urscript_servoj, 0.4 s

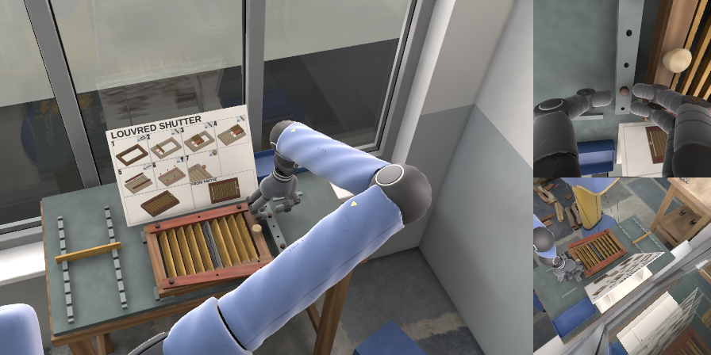R joints 21 116 -44 107 -55 22 29, 451 -803 51, 11 11 -99, 32 94 14, 28, tips 0 -26 159, 15 25 160, -15 23 160. Torso joints 580. Base. Camera -363 -110 1386, 52 -43 -74, -61 -79 3
servoj([0.3615, 2.0190, -0.7683, 1.8649, -0.9628, 0.3812, 0.5020])
rq_move(208)
set_thumb([0.000, -0.026, 0.159])
set_index([0.015, 0.025, 0.160])
set_middle([-0.015, 0.023, 0.160])
set_torso([0.580])
set_base([0.000, 0.000, 0.0000])

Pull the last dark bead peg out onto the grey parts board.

servoj([0.3653, 2.0378, -0.7473, 1.8691, -0.9814, 0.4023, 0.5047])
set_middle([-0.015, 0.024, 0.160])
set_base([0.000, 0.000, -0.0001])
